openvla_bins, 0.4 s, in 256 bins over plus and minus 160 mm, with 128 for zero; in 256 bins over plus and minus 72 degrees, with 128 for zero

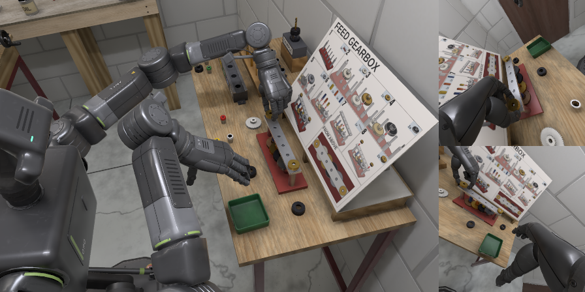R -6 66 711, 10 66 74, 98 -17 2, 96, tips 15 -12 123, 21 106 124, 4 106 125, -13 107 122, -28 104 102. L 151 -98 968, 10 66 74, -36 -67 65, 15, tips 15 -26 124, 15 -68 126, 7 -44 74, -10 -40 66, -22 -40 59. Base. Camera 782, -10 -66 -74

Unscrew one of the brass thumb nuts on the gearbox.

128 128 128 128 128 128 255 128 128 128 128 128 128 128 128 128 128 128 128 128 128 128 128 129 128 123 99 96 0 129 119 126 130 137 125 128 128 125 128 128 126 129 128 126 128 128 128
